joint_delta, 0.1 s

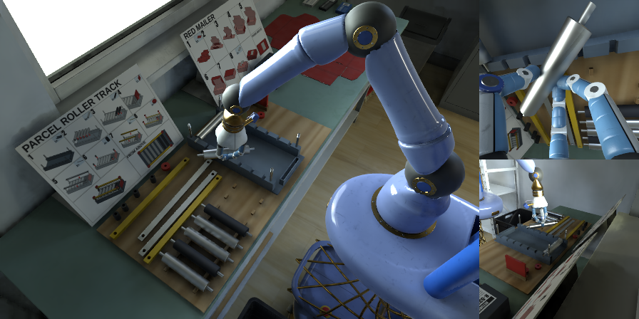R joints 7 38 22 103 -27 36 -106, 558 78 104, 15 -1 -99, -73 68 -12, 15, tips 0 -36 146, 4 3 146, -5 3 145. Torso joints 520. Base. Camera 172 580 900, 34 -50 -79, -83 -56 0

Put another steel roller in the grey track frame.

R567522533472455491342514t500527489i469482471m531483472 B500500500
